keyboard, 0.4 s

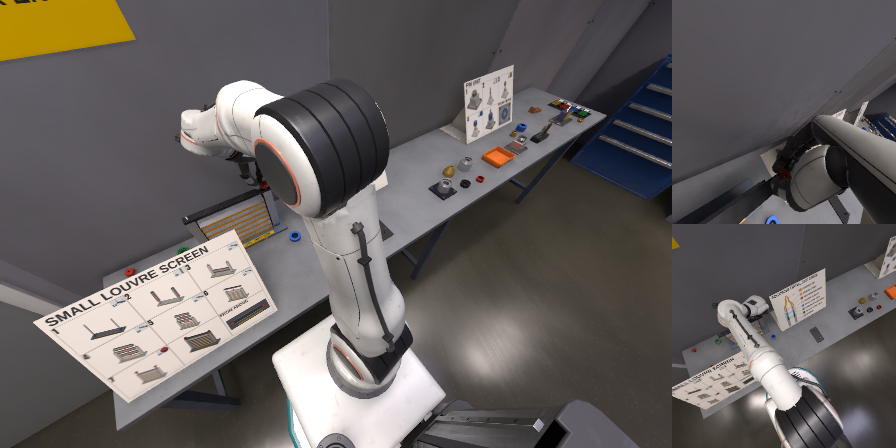R -249 545 603, -2 100 1, 39 0 92, 12, tips 23 51 176, 33 76 176, 9 91 179, -14 61 79, -31 59 72. Base. Head -34 52. Camera 778, 0 79 62, 100 0 0

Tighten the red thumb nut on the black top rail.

> r1 w2 e23 x11 thumb 0 1 0 middle 0 -1 -1
